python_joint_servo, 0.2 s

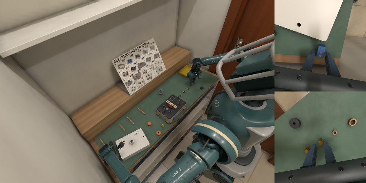R joints 81 65 -95 105 -97 79 -119, 430 -320 59, 0 0 -100, 34 94 0, 20. L joints 77 86 -93 85 -89 74 -101, 379 564 54, 0 0 -100, -99 16 0, 28. Torso joints 380. Base. Camera 48 534 936, 56 -38 -74, -66 -74 -13
right.servo_j([1.407, 1.130, -1.650, 1.839, -1.696, 1.371, -2.072])
right.gripper.move(0.020)
left.servo_j([1.344, 1.500, -1.624, 1.476, -1.559, 1.289, -1.757])
left.gripper.move(0.028)
torso.move(0.380)
base.move(0.000, 0.000, 0.000)

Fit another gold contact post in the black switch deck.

right.servo_j([1.427, 1.122, -1.706, 1.835, -1.699, 1.332, -2.083])
left.servo_j([1.345, 1.500, -1.624, 1.476, -1.559, 1.291, -1.757])
